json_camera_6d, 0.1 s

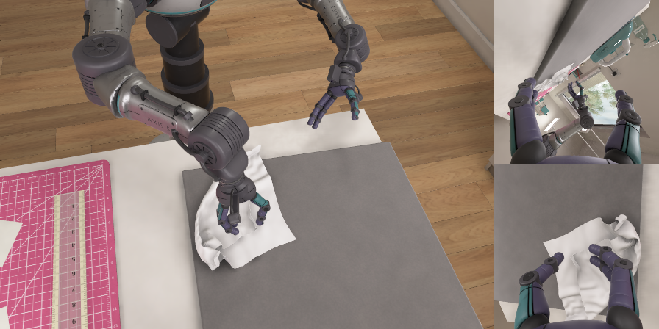R -1 91 647, 21 73 66, -97 23 5, 28, tips 0 -20 96, 8 19 97, -8 20 97. L 163 -86 791, -29 91 -30, 64 -5 -77, 83, tips 0 50 95, 8 -49 96, -8 -49 96. Camera 1510, 3 -58 -82
{"right": {"position": [-0.001, 0.091, 0.647], "rotation": [0.109, 0.649, -0.753, -0.972, 0.227, 0.054], "gripper": 0.028, "thumb": [0.000, -0.020, 0.096], "index": [0.008, 0.019, 0.097], "middle": [-0.008, 0.020, 0.097]}, "left": {"position": [0.163, -0.086, 0.791], "rotation": [0.712, 0.413, 0.567, 0.639, -0.047, -0.768], "gripper": 0.083, "thumb": [0.000, 0.050, 0.095], "index": [0.008, -0.049, 0.096], "middle": [-0.008, -0.049, 0.096]}}

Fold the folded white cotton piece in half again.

{"right": {"position": [0.002, 0.089, 0.653], "rotation": [0.116, 0.651, -0.750, -0.974, 0.222, 0.041], "gripper": 0.025, "thumb": [0.000, -0.017, 0.096], "index": [0.008, 0.016, 0.097], "middle": [-0.008, 0.017, 0.096]}, "left": {"position": [0.163, -0.086, 0.791], "rotation": [0.712, 0.413, 0.567, 0.639, -0.047, -0.768], "gripper": 0.083, "thumb": [0.000, 0.050, 0.095], "index": [0.008, -0.049, 0.097], "middle": [-0.008, -0.049, 0.097]}}
